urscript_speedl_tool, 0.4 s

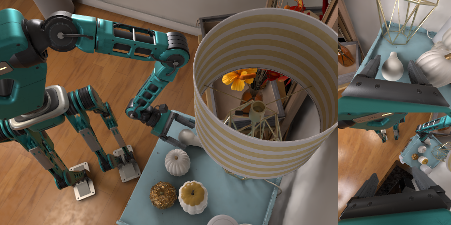R -425 452 271, 0 100 0, 94 0 35, 94. L -48 1078 434, 83 43 -36, -39 0 -92, 75. Camera 1809, -9 89 44, 99 10 0

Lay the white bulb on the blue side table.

speedl(in_tool([0.000, 0.000, 0.000, 0.00, 0.00, 0.00]), a=5) # right
rq_move(0) # right
speedl(in_tool([0.143, 0.000, -0.114, 0.00, 0.00, 0.00]), a=5) # left
rq_move(52) # left
